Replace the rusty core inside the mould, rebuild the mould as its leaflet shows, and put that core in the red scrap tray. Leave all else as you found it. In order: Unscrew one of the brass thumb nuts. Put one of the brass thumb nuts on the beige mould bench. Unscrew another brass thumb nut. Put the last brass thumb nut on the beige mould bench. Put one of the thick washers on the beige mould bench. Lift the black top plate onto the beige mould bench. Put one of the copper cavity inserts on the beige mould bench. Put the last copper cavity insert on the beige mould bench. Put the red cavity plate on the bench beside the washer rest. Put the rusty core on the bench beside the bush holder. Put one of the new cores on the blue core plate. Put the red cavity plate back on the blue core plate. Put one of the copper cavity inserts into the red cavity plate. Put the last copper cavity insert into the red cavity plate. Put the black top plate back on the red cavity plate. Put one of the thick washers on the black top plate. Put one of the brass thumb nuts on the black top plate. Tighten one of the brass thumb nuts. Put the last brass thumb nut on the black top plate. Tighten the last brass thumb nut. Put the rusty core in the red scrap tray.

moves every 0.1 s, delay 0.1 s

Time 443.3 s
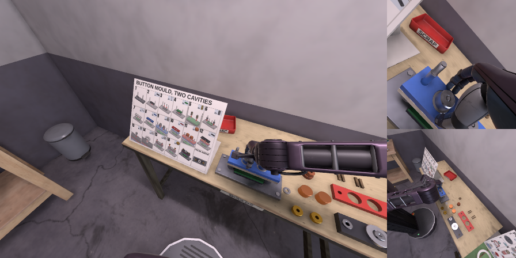C546 R550615324500600500530500595043t513512604i520567606m505567606r492534554l482533549e595542270

Rr500500501
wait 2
R498494499
R498488499
R498480499
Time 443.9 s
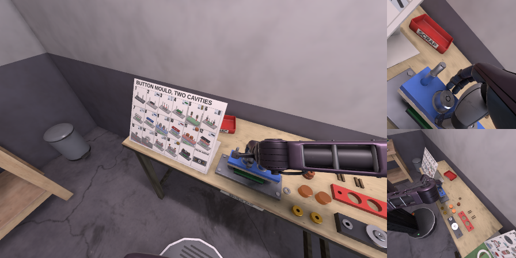C546 R550614324500600500530500595043t513512604i520567606m505567606r492534555l482533550e595542269

R500474500
R505468499
R512465497t500497500i500503500m500503500
R526472492500501500500
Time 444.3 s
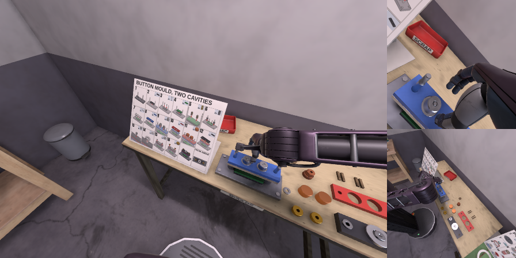C546 R551604323500600500530500595043t513512604i520567606m505567606r492534555l482533550e596536266

R540481486500502500500t500495500i500505500m500505500
R549491482500503500500i500503500e525499453
R552495481500504500500t500495500i500504500m500505500
R552497482500504500500i500503500
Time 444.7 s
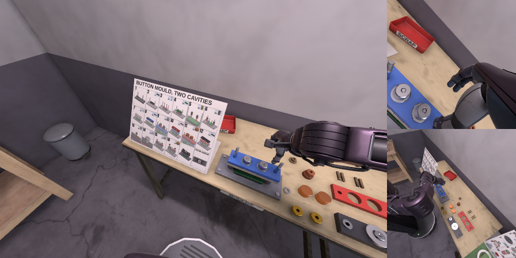C546 R566598318500600501532500595053t512507605i520572606m505572606r492534555l482533550e604533252

R552497483500504499500t500495500i500505500m500504500
R552500484499504499500
R551502485500504499500t500495500i500505500m500505500
R551506486500504500500
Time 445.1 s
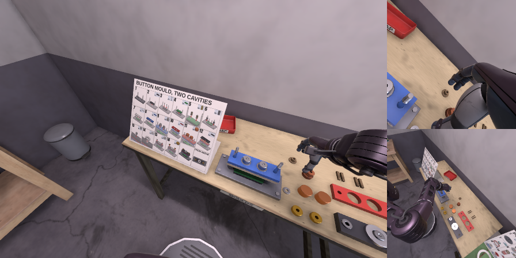C546 R587597312500600500537500593063t512502605i520577606m505577606r492534555l482533550e611536234

R551507486500504500500t500495500i500505500m500505500
R550509486500504500500
R549511486500504499500t500497500m500503500
R548513486e502521477
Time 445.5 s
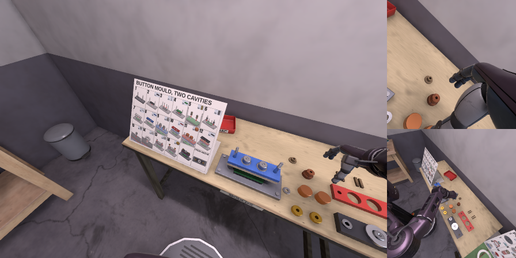C546 R606600306499600501542500591074t512496605i520583606m506582606r492534555l482533550e613543221

R548515486500502499500
R549517487
R549518488
R547520488
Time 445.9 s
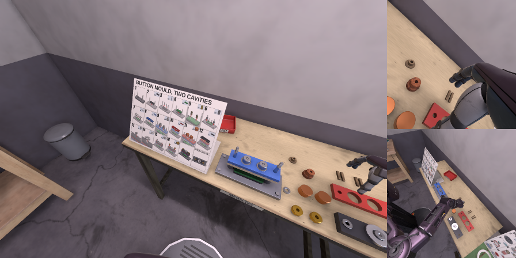C546 R625606301500600501544500590076t512495605i520583606m506584606r492534555l482533550e613549213

R545522488
R545526489
R542530490
R533534491
